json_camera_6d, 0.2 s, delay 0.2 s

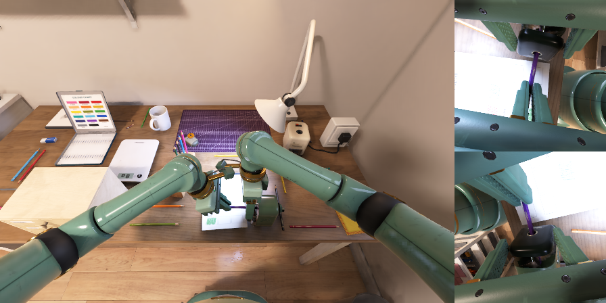R 64 161 563, -1 82 57, 3 -57 82, 70. L -1 168 571, 50 57 65, -3 77 -64, 6. Base. Head 0 50. Camera 625, 0 -64 -77
{"right": {"position": [0.064, 0.161, 0.563], "rotation": [-1.000, -0.025, 0.017, 0.028, -0.574, 0.818], "gripper": 0.070}, "left": {"position": [-0.001, 0.168, 0.571], "rotation": [0.866, -0.299, -0.400, -0.033, 0.765, -0.643], "gripper": 0.006}, "base": [0.000, 0.000, 0.000], "head": [0.001, 0.873]}

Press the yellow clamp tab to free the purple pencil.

{"right": {"position": [0.065, 0.160, 0.562], "rotation": [-0.999, -0.028, 0.016, 0.029, -0.573, 0.819], "gripper": 0.067}, "left": {"position": [-0.012, 0.168, 0.571], "rotation": [0.865, -0.300, -0.402, -0.034, 0.765, -0.643], "gripper": 0.000}, "base": [0.000, 0.000, 0.000], "head": [0.001, 0.873]}
